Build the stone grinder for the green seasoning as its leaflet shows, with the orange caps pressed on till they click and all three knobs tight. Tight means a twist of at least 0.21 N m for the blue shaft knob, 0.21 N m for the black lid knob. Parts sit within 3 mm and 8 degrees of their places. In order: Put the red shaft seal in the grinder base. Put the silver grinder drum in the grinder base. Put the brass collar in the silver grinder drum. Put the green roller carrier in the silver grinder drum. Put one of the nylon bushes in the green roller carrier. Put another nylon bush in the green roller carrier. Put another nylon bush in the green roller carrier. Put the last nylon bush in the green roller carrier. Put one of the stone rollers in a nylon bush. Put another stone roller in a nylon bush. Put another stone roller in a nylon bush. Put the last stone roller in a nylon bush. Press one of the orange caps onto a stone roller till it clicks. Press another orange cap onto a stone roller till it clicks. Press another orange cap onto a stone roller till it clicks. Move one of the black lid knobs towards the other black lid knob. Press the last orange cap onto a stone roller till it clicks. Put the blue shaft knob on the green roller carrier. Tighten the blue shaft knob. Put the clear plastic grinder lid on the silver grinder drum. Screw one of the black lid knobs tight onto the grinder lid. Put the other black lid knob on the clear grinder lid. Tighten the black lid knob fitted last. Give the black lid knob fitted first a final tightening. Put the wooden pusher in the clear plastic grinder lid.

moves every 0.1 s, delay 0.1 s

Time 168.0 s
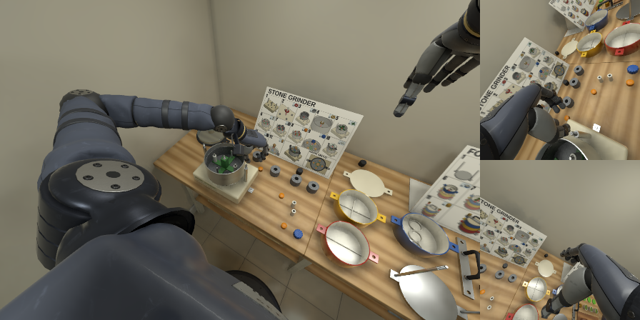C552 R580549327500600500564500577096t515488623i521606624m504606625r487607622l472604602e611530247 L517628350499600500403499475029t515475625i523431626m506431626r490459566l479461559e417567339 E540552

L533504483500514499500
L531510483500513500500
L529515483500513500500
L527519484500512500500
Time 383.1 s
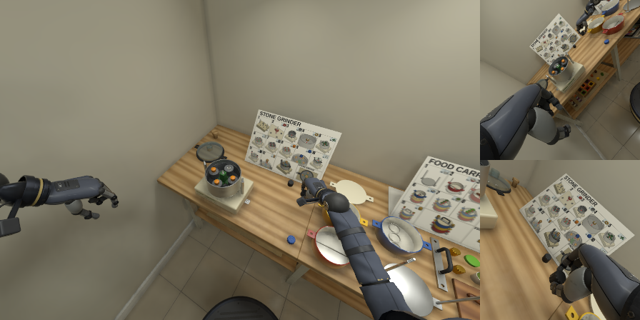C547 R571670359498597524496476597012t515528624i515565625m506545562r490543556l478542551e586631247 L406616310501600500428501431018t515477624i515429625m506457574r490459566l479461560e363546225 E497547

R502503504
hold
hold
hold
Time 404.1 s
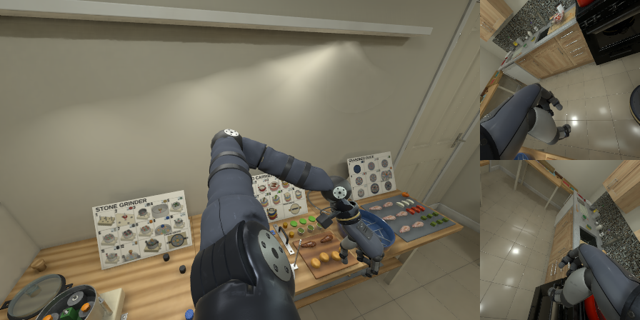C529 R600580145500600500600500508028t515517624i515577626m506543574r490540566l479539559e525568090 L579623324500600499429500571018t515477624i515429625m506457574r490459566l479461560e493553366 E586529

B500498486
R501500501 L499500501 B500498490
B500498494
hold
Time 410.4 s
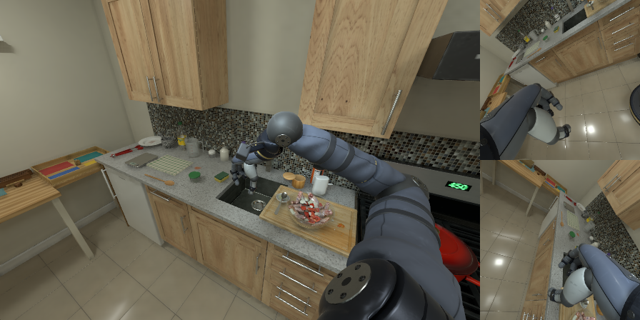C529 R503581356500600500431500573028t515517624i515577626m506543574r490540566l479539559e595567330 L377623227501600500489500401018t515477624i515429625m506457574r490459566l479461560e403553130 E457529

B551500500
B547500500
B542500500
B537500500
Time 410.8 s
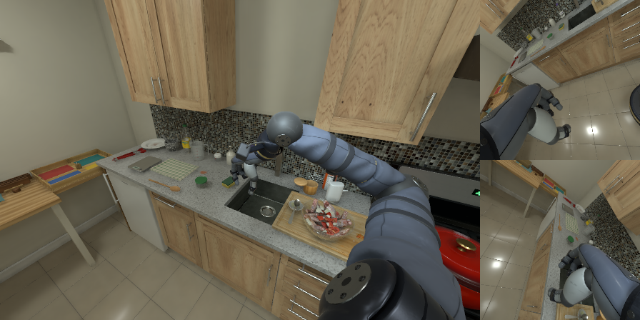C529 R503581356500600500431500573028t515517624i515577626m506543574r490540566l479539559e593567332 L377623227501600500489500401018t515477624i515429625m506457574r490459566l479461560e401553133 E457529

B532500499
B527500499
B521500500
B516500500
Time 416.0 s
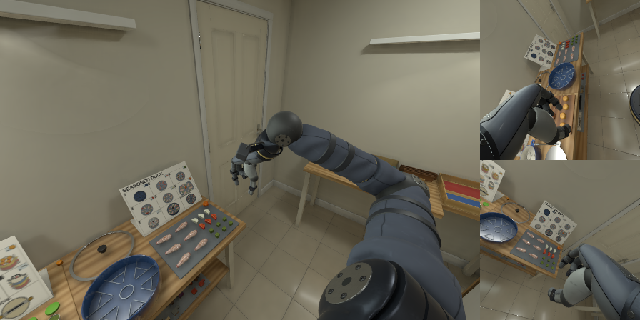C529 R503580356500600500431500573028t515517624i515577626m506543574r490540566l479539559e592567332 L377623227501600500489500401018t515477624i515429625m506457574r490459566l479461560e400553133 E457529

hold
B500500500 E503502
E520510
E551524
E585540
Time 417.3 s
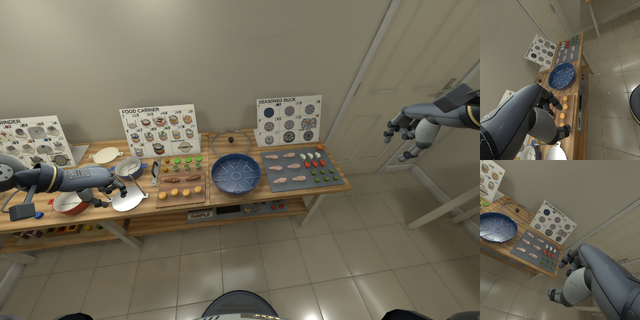C549 R590573323500600500500500600028t515517624i515577626m506543574r490540566l479539559e640559245 L410616314501600500424500435018t515477624i515429625m506457574r490459566l479461560e363545230 E500549

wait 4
R499500500500500501500
R496501501500499503500
R491502502500498505500e500502501
R486502504501498508500e500501500
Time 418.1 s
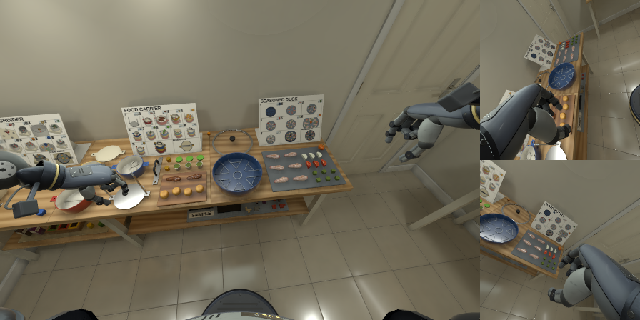C549 R590573323498600500499500600028t515517624i515577626m506543574r490540566l479539559e639560245 L410616315501600500424500435018t515477624i515429625m506457574r490459566l479461560e363545231 E500549

R482501504501498511500e500503500
R478501505500497514500e500505501
R475500505500496518500e499507502
R472498506500497521500e499508501
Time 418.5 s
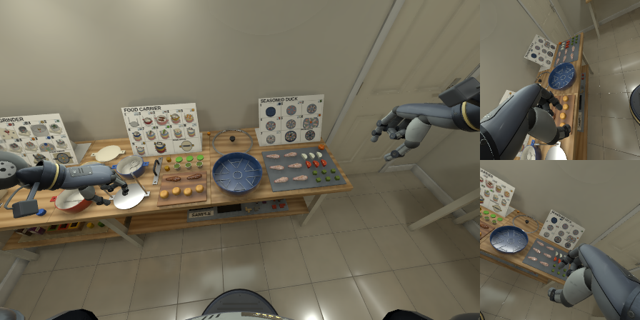C549 R582574325483598500496499600028t515517624i515577626m506543574r490540566l479539559e639561245 L410616314501600500424500435018t515477624i515429625m506457574r490459566l479461560e363545231 E500549

R469496506500498523500e499509501
R467492506500498526500e499509501
R467489506499499530500e499512500
R470482508498500533500e498512501
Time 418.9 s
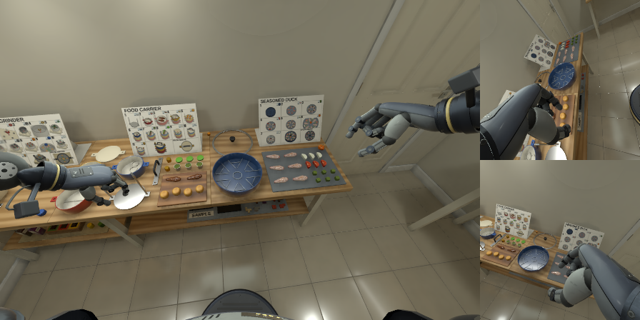C549 R567572327450587498492497600028t515517624i515577626m506543574r490540566l479539559e639565246 L410616314501600500424500435018t515477624i515429625m506457574r490459566l479461560e363545231 E500549

R473477509497502535500e498512501
R478474511496504537500e497513500
R486471514495506540500e497515499
R496468518494508542500e497515499
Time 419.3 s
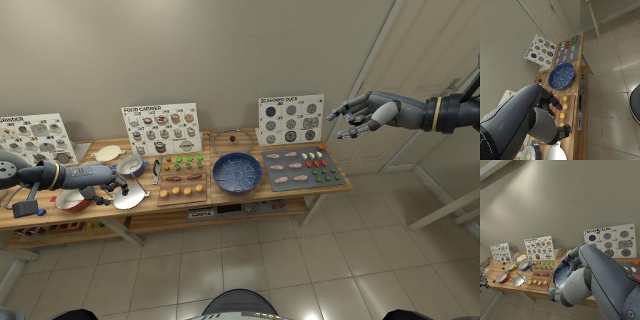C549 R554561330414551497496499600028t515517624i515577626m506543574r490540566l479539559e638570246 L411616314501600500424500435018t515477624i515429625m506457574r490459566l479461560e363545231 E500549

R507469522492510543500e497516498
R519471526491512544500e496516497
R531478530489515546500e495516496
R544487533487517546500e495517495
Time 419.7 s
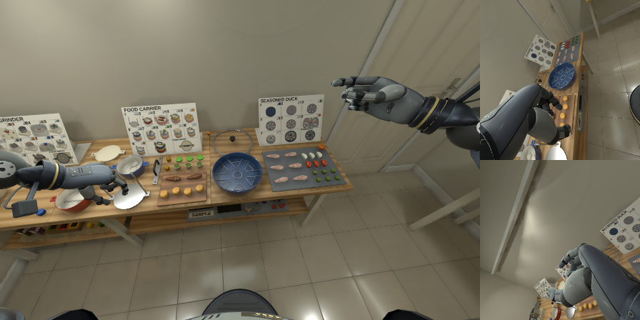C549 R556545340401489509507512599028t515517624i515577626m506543574r490540566l479539559e637576246 L410615315501600500424500435018t515477624i515429625m506457574r490459566l479461560e363545231 E500549

R555499534486519546500e495517495
R566513534484522547500e495516494
R576530531481525548500e495515492
R585546525479526550500e494515491
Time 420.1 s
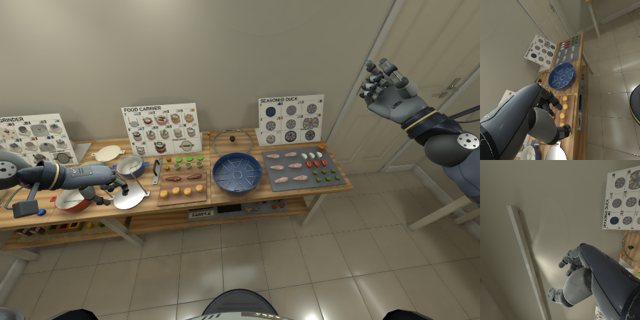C549 R585543358445431547516547587028t515517624i515577626m506543574r490540566l479539559e634585242 L410616314501600500424500435018t515477624i515429625m506457574r490459566l479461560e363545231 E500549

R586561517478525550500e495514491
R580568507478524548500e495512491
R570570498480522546500e496509492
R559571490482521545500e496508492
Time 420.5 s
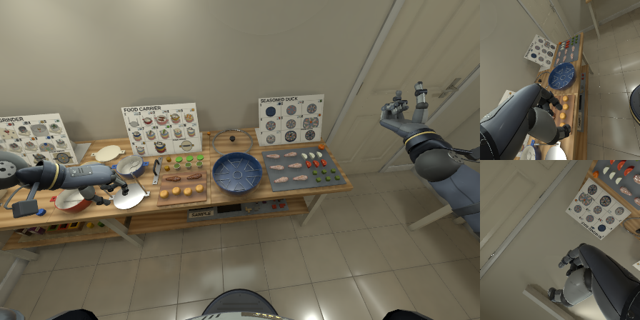C549 R620566366511435575501576565028t515517624i515577626m506543574r490540566l479539559e632590239 L410615314501600500424500435018t515477624i515429625m506457574r490459566l479461560e363545231 E500549

R549572483482520543500e496508492
R539571477483519541500e496507492
R529566474485519539500e496506492
R521559472487517537500e496506492
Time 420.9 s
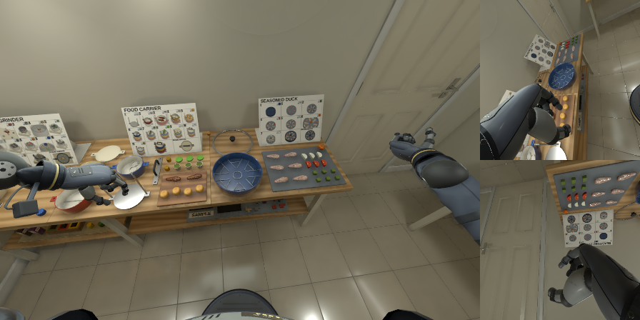C549 R644600359563481575466581548028t515517624i515577626m506543574r490540566l479539559e630593235 L410616314501600500424500435018t515477624i515429625m506457574r490459566l479461560e363545231 E500549

R514549473491515535500
R509539476494514533500
R506529479496513531500
R504522481498512529500
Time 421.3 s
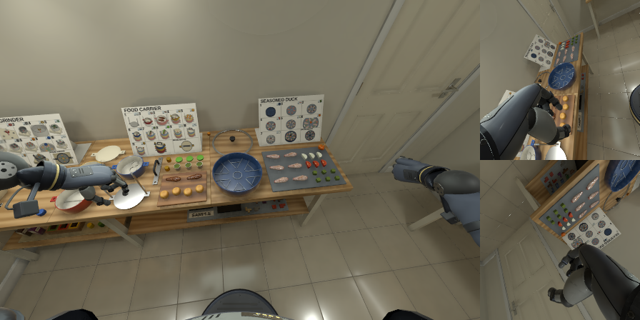C549 R652626345575535556436558550028t515517624i515577626m506543574r490540566l479539559e628596230 L410616314501600500424500435018t515477624i515429625m506457574r490459566l479461560e363545231 E500549

R502517484499511527500
R501513486500510525500
R501509488501509523500e499501493
R500507489501508521500e500499493
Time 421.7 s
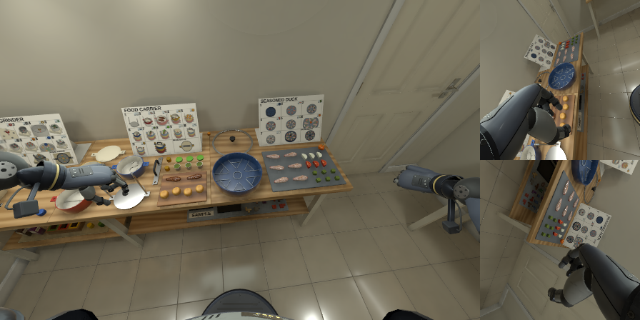C549 R652634338563564544427531561028t515517624i515577626m506543574r490540566l479539559e627597227 L410616314501600500424500435018t515477624i515429625m506457574r490459566l479461560e363545231 E500549

R500504490501508518500e499500494
R500502492501507515500e498501495
R500501494502506513500e499501496
R500500495502504511500e499501496
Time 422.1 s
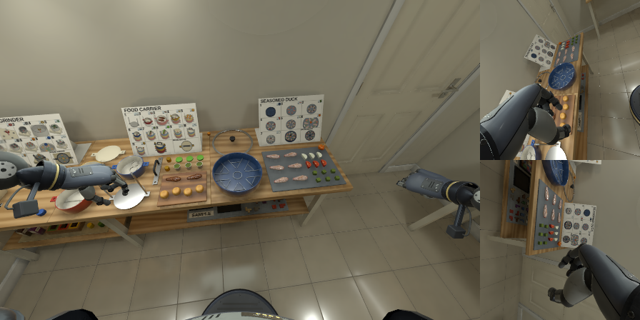C549 R652636334551577540428512568028t515517624i515577626m506543574r490540566l479539559e627598225 L410616315501600500424500435018t515477624i515429625m506457574r490459566l479461560e363545231 E500549

R500500496501503509500e500501497
R500500497500503506500e500500498
R500499498500502504500e500500499
hold
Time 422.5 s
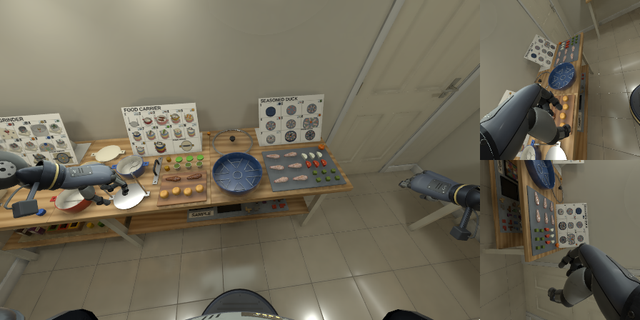C549 R651636332542582538431501572028t515517624i515577626m506543574r490540566l479539559e627597224 L410615314501600500424500435018t515477624i515429625m506457574r490459566l479461560e363545231 E500549

hold
hold
B502500503
B507500511
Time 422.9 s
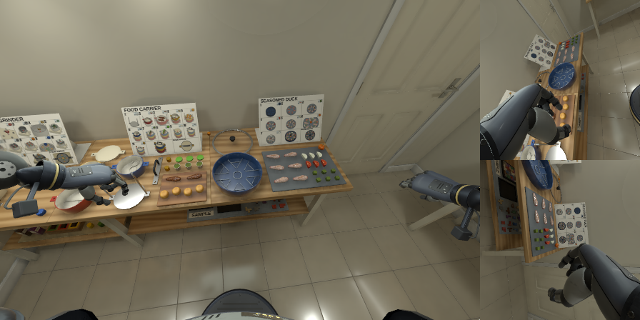C549 R651636332541583538431500573028t515517624i515577626m506543574r490540566l479539559e627597224 L410615315501600500424500435018t515477624i515429625m506457574r490459566l479461560e363545231 E500549

B514500522
R499501503 L499501502 B521501532
B527501540
R498501504 B533501547
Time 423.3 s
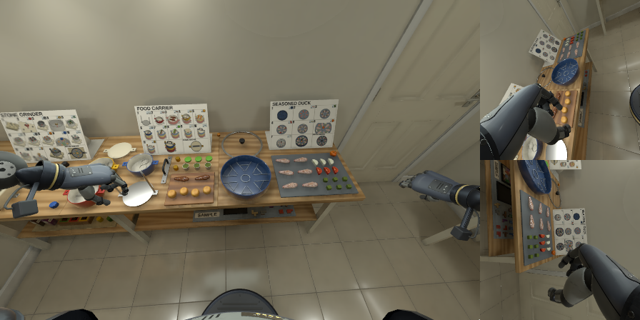C549 R651636333540583539431500573028t515517624i515577626m506543574r490540566l479539559e626598221 L410615315501600500424500435018t515477624i515429625m506457574r490459566l479461560e363545232 E500549

L499501501 B538502555
B542502564
R499499502 B545503569
B548503574
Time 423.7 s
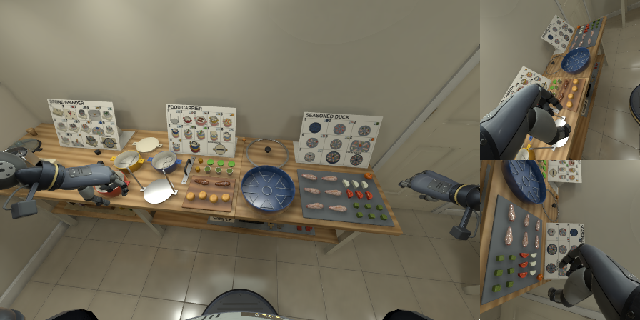C549 R651636333541583538431500573028t515517624i515577626m506543574r490540566l479539559e626598219 L410615314501600500424500435018t515477624i515429625m506457574r490459566l479461560e363545232 E500549

L498501501 B551504578
B552504579
B552504579
B552504577
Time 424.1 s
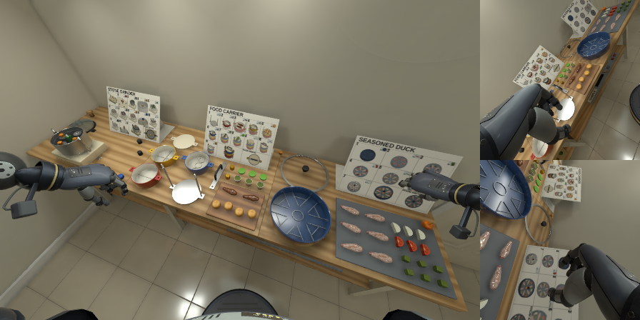C549 R651636333541583538431500573028t515517624i515577626m506543574r490540566l479539559e626597217 L410615314501600500424500435018t515477624i515429625m506457574r490459566l479461560e363545231 E500549

B550504576
B548504573
B545503568
B541503561
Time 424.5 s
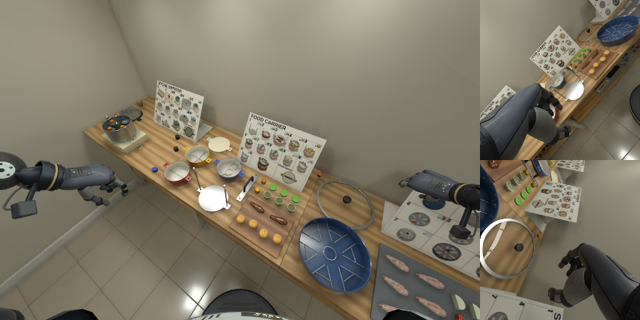C549 R651636333541583538431500573028t515517624i515577626m506543574r490540566l479539559e627597218 L410616314501600500424500435018t515477624i515429625m506457574r490459566l479461560e363545231 E500549

B536502555
R500499497 B531502547
L500499498 B526501538
B519501529
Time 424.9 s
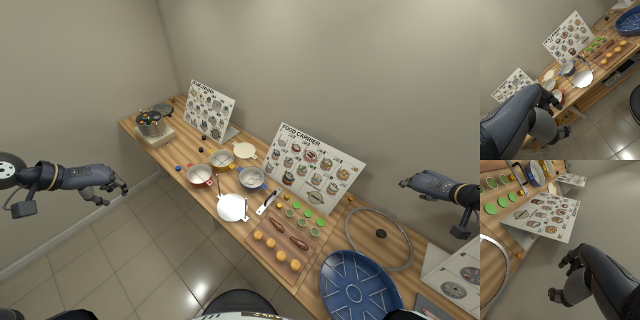C549 R651636332541583538431500573028t515517624i515577626m506543574r490540566l479539559e627597220 L410616314501600499424500435018t515477624i515429625m506457574r490459566l479461560e363545230 E500549

R501500498 L501499499 B512501519
B506501511
R502499496
L501499498
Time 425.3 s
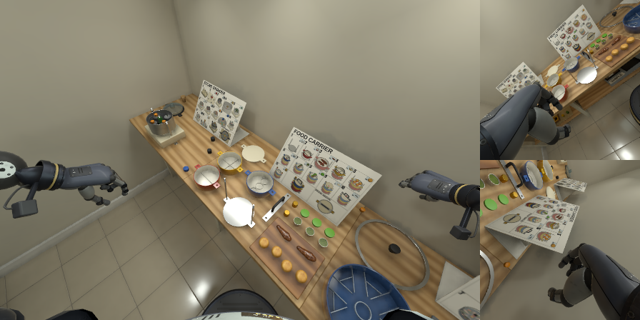C549 R651636332541583538431500573028t515517624i515577626m506543574r490540566l479539559e627597223 L410616314501600499424500435018t515477624i515429625m506457574r490459566l479461560e363545230 E500549

hold
hold
hold
hold
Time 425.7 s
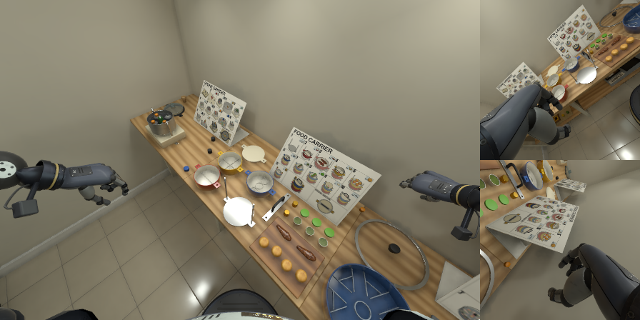C549 R651636332541583538431500573028t515517624i515577626m506543574r490540566l479539559e627598224 L410615315501600500424500435018t515477624i515429625m506457574r490459566l479461560e363545231 E500549

hold
hold
hold
hold
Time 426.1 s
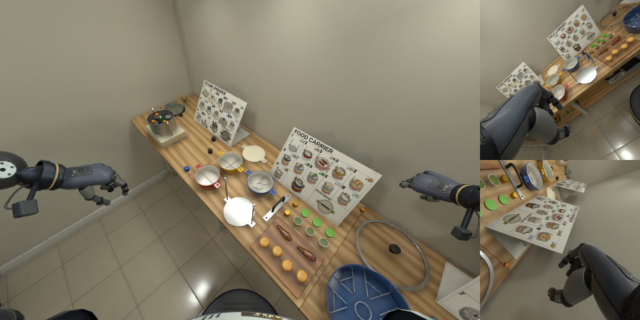C549 R651636332541583538431500573028t515517624i515577626m506543574r490540566l479539559e626598224 L410615315501600500424500435018t515477624i515429625m506457574r490459566l479461560e363545231 E500549

R500502500 L500502500
R500506500e500506500 L500506500e500506500
R500511500e500511500 L500511500e500512500
R500515500e500516500 L500515500e500517500
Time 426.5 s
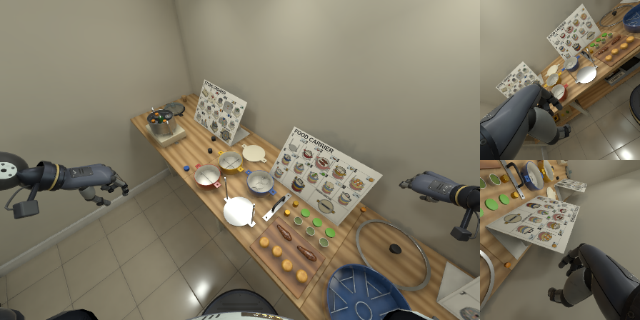C549 R651637332541583538431500573028t515517624i515577626m506543574r490540566l479539559e626597224 L410616314501600500424500435018t515477624i515429625m506457574r490459566l479461560e363544231 E500549

R500519500e500519500 L500519500e500519500
R500524500e499522500 L500524500e500521501
R500525500e499522500 L500525501e500521502
R500522500e500521500 L500522501e500520501
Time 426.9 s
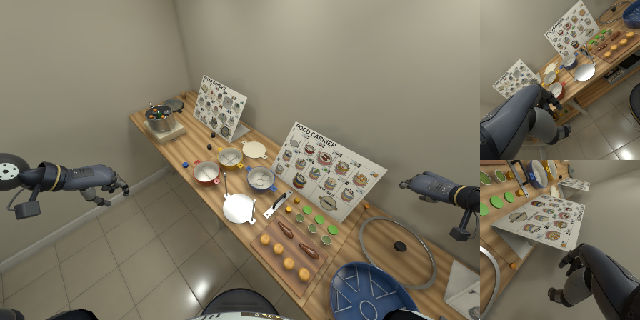C549 R651638332541583538431500573028t515517624i515577626m506543574r490540566l479539559e626597224 L410617314501600500424500435018t515477624i515429625m506457574r490459566l479461560e363544231 E500549

R500521500e500521500 L500521500e500521500
R500519500e500521500 L500519499e500521499
R500520500e500521500 L500519499e500521499
R500521500e500521500 L500521500e500521500
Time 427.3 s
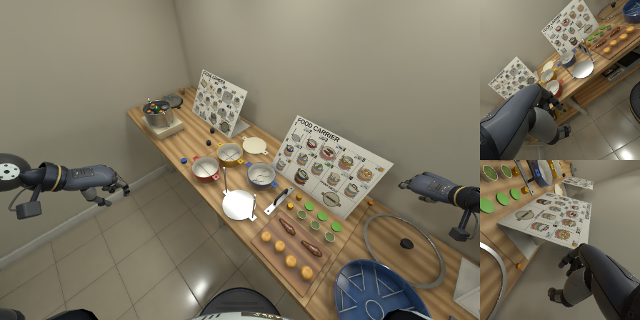C549 R651638332541583538431500573028t515517624i515577626m506543574r490540566l479539559e626597224 L411617315501600500424500435018t515477624i515429625m506457574r490459566l479461560e363544231 E500549

R500522500e500521500 L500522500e500521500
R500522500e500521500 L500522500e500521500
R500520500e500521500 L499520500e500521500
R499520500e500521500 L500520500e500521500
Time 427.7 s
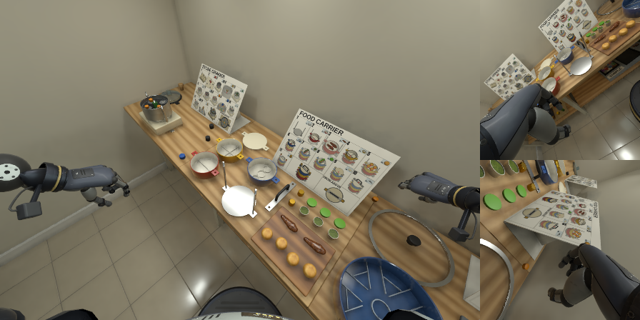C549 R651638332541583538431500573028t515517624i515577626m506543574r490540566l479539559e626597224 L411617314501600500424500435018t515477624i515429625m506457574r490459566l479461560e363544231 E500549

R499521500e500521500 L500521500e500521500
R500521500e500521500 L500521500e500521500
R500520500e500521500 L500521500e500520500
R500519500e500520500 L500520500e500520500
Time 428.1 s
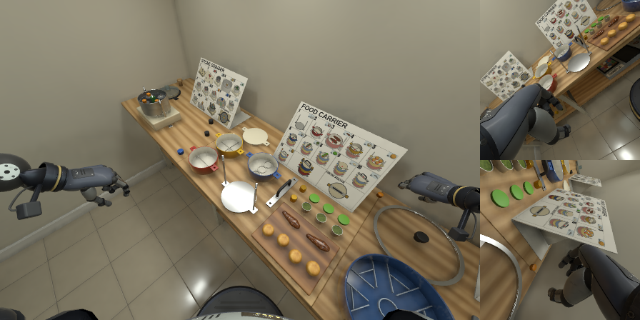C549 R651638332541583538431500573028t515517624i515577626m506543574r490540566l479539559e626598224 L410617315501600500424500435018t515477624i515429625m506457574r490459566l479461560e363546231 E500549

R500520500e500520500 L500520499e500520500
R500520499e500520500 L500520500e500520500
R500519500e500520500 L500519500e500520500
R500519500e500520500 L500519500e500520500
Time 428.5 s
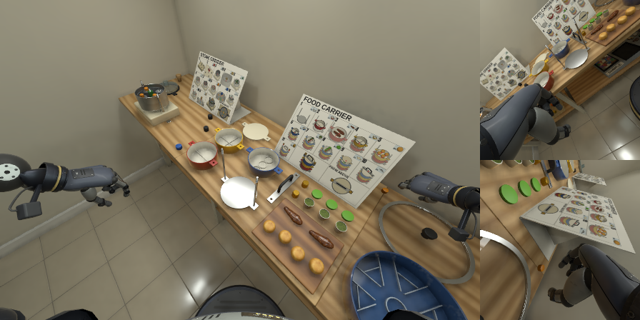C549 R651638332541583538431500573028t515517624i515577626m506543574r490540566l479539559e626597224 L410617315501600500424500435018t515477624i515429625m506457574r490459566l479461560e363544231 E500549

R500519500e501519500 L500518500e500520499
R500516500e501519500 L500516500e500519499
R500511500e501515500 L500511500e500515498
R500505500e501508500 L500506499e500508499
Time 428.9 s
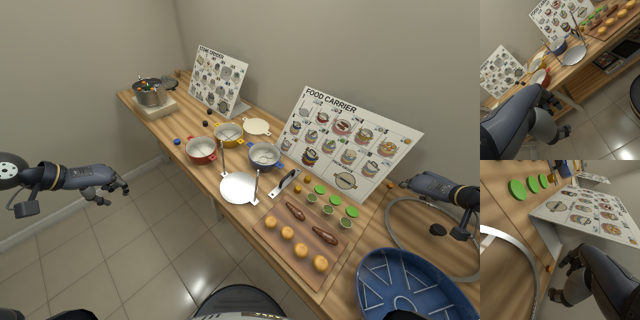C549 R651637332541583538431500573028t515517624i515577626m506543574r490540566l479539559e626597224 L410616315501600500424500435018t515477624i515429625m506457574r490459566l479461560e363544231 E500549

hold
L500501500
hold
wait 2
R500502502t500505500i500495500
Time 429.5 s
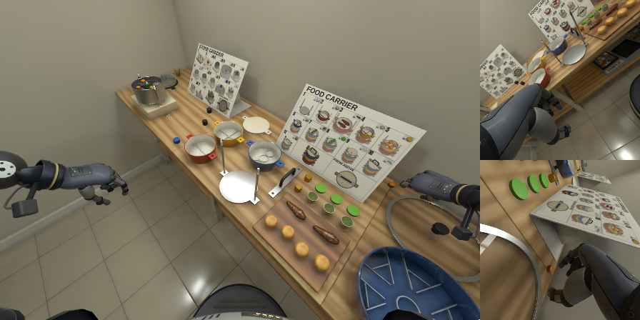C549 R651636332541583538431500573028t515517624i515577626m506543574r490540566l479539559e627598224 L410615315501600500424500435018t515477624i515429625m506457574r490459566l479461560e363545231 E500549

R500503504
R500504508t500501500i501498500
R500506511t500505499i501494499m500500499r500500499l500500499
R499507514t500501500i500499500m500500501r500500501l501500500
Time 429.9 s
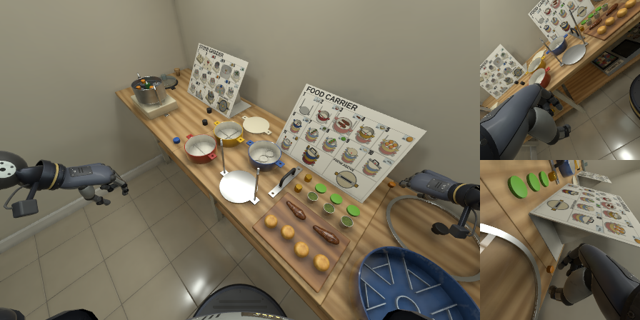C549 R651637334541583538431500573022t515521624i515573626m506543574r490540566l479539559e627598226 L410615315501600500424500435018t515477624i515429625m506457574r490459566l479461560e363545231 E500549

R498509516t500503499i500496499m500501500r499500500
R498509516t500499500i500501500m500500501r500500501l500500501
R499508515i500501500
R499507514
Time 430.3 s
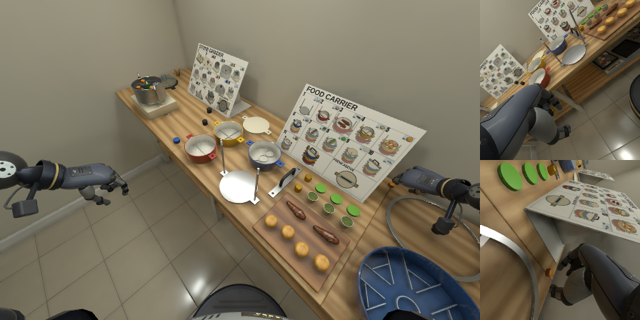C549 R651641341541583538431500573018t515523624i515569625m506544574r490540566l479539559e627599232 L410615315501600500424500435018t515477624i515429625m506457574r490459566l479461560e363545231 E500549

R498506513500499500500
R499504509
R500503505
R500502502
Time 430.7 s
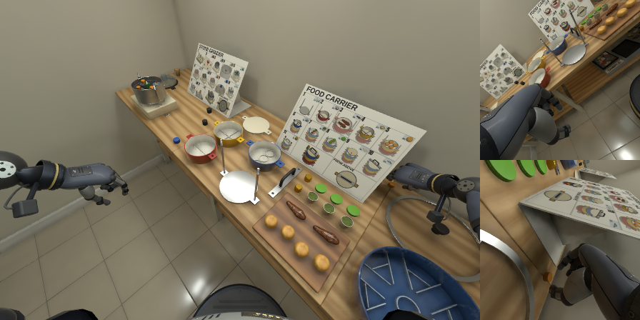C549 R650643346540583538431500572020t515522624i515571625m506543575r490540566l479539560e626600238 L410615314501600500424500435018t515477624i515429625m506457574r490459566l479461560e363545231 E500549

hold
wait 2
R500500501
R500501501
R501503502
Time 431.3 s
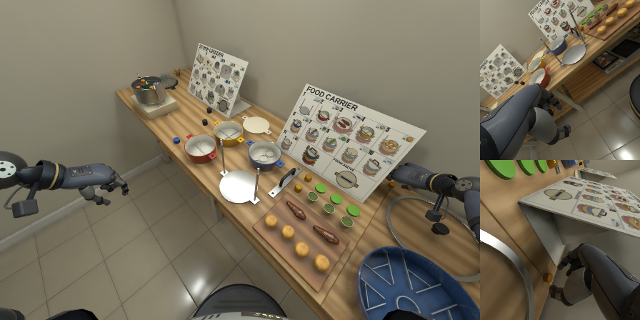C549 R650644347540583538431500572020t515522624i515571625m506543575r490540566l479539560e626600238 L410615315501600500424500435018t515477624i515429625m506457574r490459566l479461560e363545231 E500549

R501504502
R501504503
R501504503501500500500
R501504503
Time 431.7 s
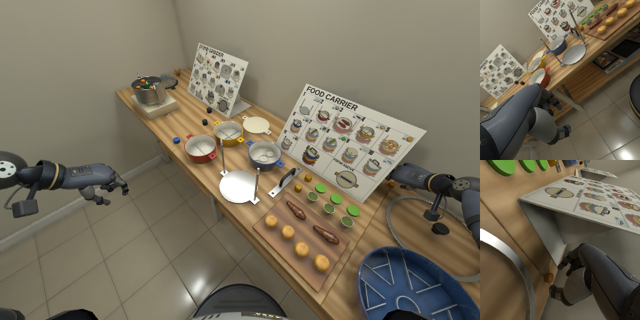C549 R651645348540583538431500572020t515522624i515571625m506543575r490540566l479539560e625601240 L410615315501600500424500435018t515477624i515429625m506457574r490459566l479461560e363545231 E500549

R502504502
R502505502
R501505502
R501505502
